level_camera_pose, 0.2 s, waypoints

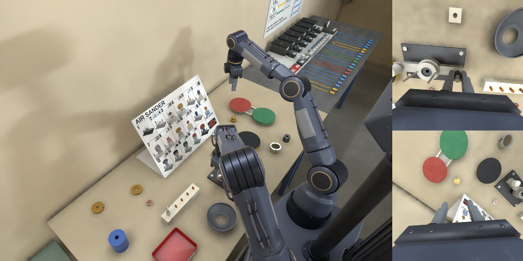R 166 728 1007, 0 100 0, 12 0 -99, 48. L 103 885 621, 1 100 0, -64 1 -77, 18. Base. Camera 969, -1 72 70, 100 1 0
R542682502500600500512500401048 L526721405501600500436501423018 B500500500

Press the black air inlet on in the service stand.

L526723405501600500436501423009
